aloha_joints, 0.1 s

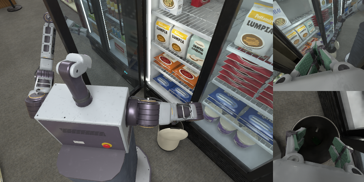R joints 40 51 -106 64 -142 12 51, 452 -452 436, 34 2 -94, 19 -98 4, 84. L joints 63 32 -14 70 -72 103 -53, 652 230 1234, -3 -93 -37, -100 3 0, 0. Torso joints 330. Camera -332 -285 1805, 63 12 -76, 12 -99 -5
[1.096, 0.557, -0.252, 1.229, -1.248, 1.803, -0.932, 0.00, 0.701, 0.886, -1.844, 1.116, -2.471, 0.209, 0.890, 0.75, 0.330]

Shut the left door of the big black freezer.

[1.096, 0.557, -0.252, 1.228, -1.249, 1.803, -0.933, 0.00, 0.780, 0.820, -1.987, 1.106, -2.294, 0.249, 0.800, 0.68, 0.330]
